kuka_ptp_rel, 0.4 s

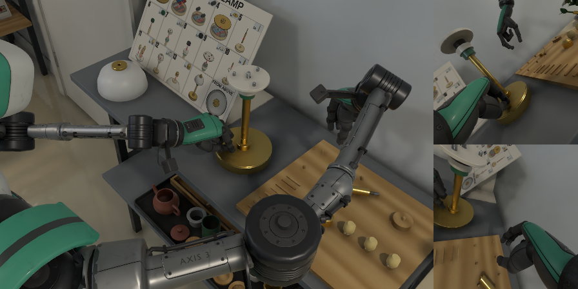R joints 105 43 -85 52 108 -68 -36, 682 -298 125, 0 -1 -100, 74 67 -1, 30, tips 15 24 124, 25 68 127, 7 70 126, -9 40 65, -21 40 59. L joints 54 20 -62 105 2 -56 50, 565 -94 21, 46 -24 -86, -76 40 -51, 0, tips 9 -54 119, 16 -58 127, 6 -44 70, -10 -42 61, -21 -40 56. Torso joints 200. Base. Camera -13 -540 770, 55 45 -71, 64 -77 1

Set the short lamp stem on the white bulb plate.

R: PTP_REL {A1 -4.27, A2 7.30, A3 -3.42, A4 4.26, A5 -1.57, A6 9.03, A7 6.01}
R: GRIP(34.1)
R: SET_ring({ring_x 0.0, ring_y 0.5, ring_z 1.2})
L: PTP_REL {A1 0.04, A2 0.04, A3 0.03, A4 0.08, A5 0.05, A6 -0.05, A7 -0.02}
L: GRIP(0.4)
